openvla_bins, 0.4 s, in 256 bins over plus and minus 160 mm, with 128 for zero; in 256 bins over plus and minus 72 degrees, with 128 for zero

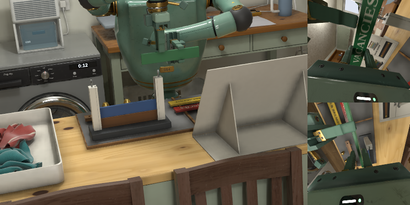R 21 -180 1677, 7 93 36, 26 33 -91, 21. L 89 -162 1707, 26 33 -91, 6 93 36, 35. Camera 1550, -7 -93 -35

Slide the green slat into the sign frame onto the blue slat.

129 146 134 128 128 128 48 128 128 128 128 128 128 0
